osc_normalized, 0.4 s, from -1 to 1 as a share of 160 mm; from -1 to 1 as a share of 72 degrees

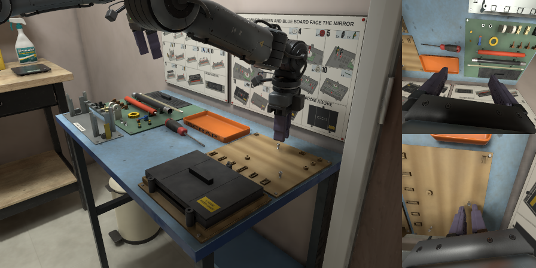R 465 -239 45, 0 0 -100, 97 25 0, 17. L 323 170 235, 19 -2 -98, 12 99 0, 94. Base. Camera -147 -679 385, 56 72 -41, 78 -62 -3

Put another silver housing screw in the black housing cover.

[-0.005, -0.003, -0.145, -0.005, -0.003, 0.000, 0.65, 0.000, 0.000, 0.000, 0.000, 0.000, 0.000, -1.00, 0.000, 0.000, 0.000]
